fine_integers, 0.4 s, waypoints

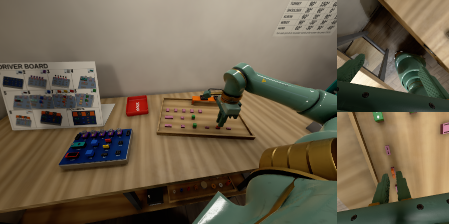R 323 -455 53, -1 0 -100, 75 -66 0, 15. L 452 359 237, 0 0 -100, 0 -100 0, 110. Base. Head -38 40. Camera 182 -52 413, 61 -47 -64, -61 -79 0
32263,-45515,5262,-28576,-12992,68,1518,45150,35919,23661,31412,22,-11,11000,0,0,0,-6572,6965

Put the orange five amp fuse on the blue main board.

32123,-45683,3259,-28590,-12992,76,1518,45150,35930,23658,31414,19,-2,11000,7,7,1,-6568,6963
